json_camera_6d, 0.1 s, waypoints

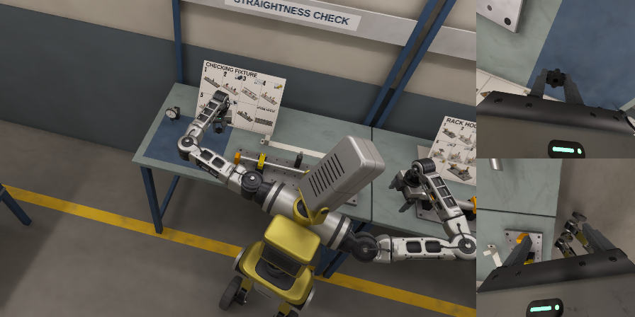R 641 159 1398, -8 61 79, 10 79 -60, 100. L -93 -138 1690, -8 60 79, -100 -3 -8, 32. Base. Camera 1348, 8 -61 -79
{"right": {"position": [0.641, 0.159, 1.398], "rotation": [0.992, -0.028, 0.126, 0.099, 0.791, -0.604], "gripper": 0.100}, "left": {"position": [-0.093, -0.138, 1.690], "rotation": [0.021, 0.796, -0.605, -0.997, -0.031, -0.076], "gripper": 0.032}, "base": [0.000, 0.000, 0.000]}

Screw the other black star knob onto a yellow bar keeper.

{"right": {"position": [0.641, 0.159, 1.398], "rotation": [0.992, -0.028, 0.126, 0.099, 0.791, -0.604], "gripper": 0.100}, "left": {"position": [-0.044, -0.136, 1.646], "rotation": [0.271, 0.777, -0.568, -0.959, 0.167, -0.230], "gripper": 0.022}, "base": [0.000, 0.000, 0.000]}
